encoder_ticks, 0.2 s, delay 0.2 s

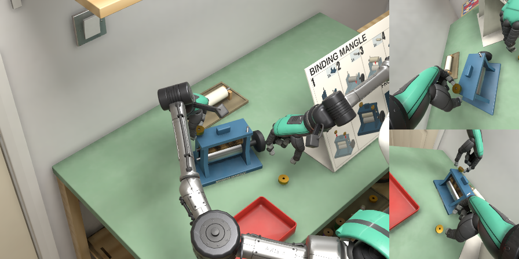R joints 115 32 -87 124 -114 83 -103, 454 23 922, 0 0 -100, 96 29 0, 26, tips 15 18 125, 16 75 126, 6 44 74, -10 40 66, -21 39 59. L joints 103 41 -69 75 101 -75 -30, 640 146 959, 2 0 -100, -45 89 -1, 19, tips 15 -24 124, 15 -72 125, 6 -43 74, -10 -40 66, -22 -39 60. Torso joints 146. Base. Camera -108 850 1967, 52 -49 -70, -68 -74 1
3353,2413,1062,3458,747,2992,874,26,15,18,125,16,75,126,6,44,74,-10,40,66,-21,39,59,3221,2509,1259,2897,3199,1192,1705,19,15,-24,124,15,-72,125,6,-43,74,-10,-40,66,-22,-39,60,146,0,0,2048

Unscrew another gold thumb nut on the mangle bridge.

3353,2413,1062,3458,748,2992,875,26,15,19,125,16,75,126,6,44,74,-10,40,65,-21,39,59,3220,2513,1259,2903,3198,1193,1708,15,15,-28,124,15,-71,126,6,-43,74,-10,-40,66,-21,-39,59,146,0,0,2048
